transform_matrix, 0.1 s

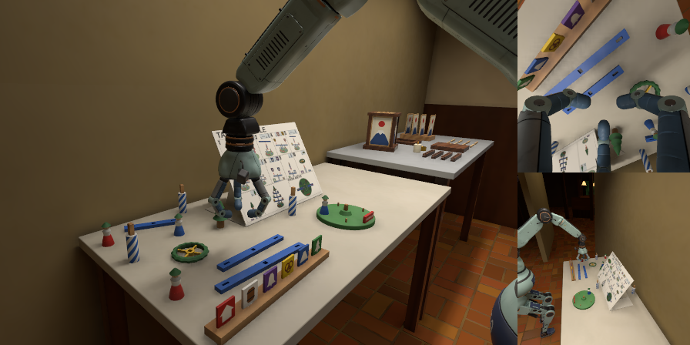R 529 -8 119, 1 -1 -100, 99 14 0, 40, tips 0 -28 133, 24 14 132, -24 14 133. Base. Camera 169 530 393, 48 -84 -26, -86 -51 2
matrix: -0.136 0.991 0.005 0.529 0.991 0.136 -0.005 -0.008 -0.006 0.005 -1.000 0.119; gripper: 0.040; thumb: 0.000 -0.028 0.133; index: 0.024 0.014 0.132; middle: -0.024 0.014 0.133
base: 0.000 0.000 0.000

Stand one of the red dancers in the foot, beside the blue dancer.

matrix: -0.136 0.991 0.006 0.540 0.991 0.136 0.001 0.044 0.000 0.006 -1.000 0.117
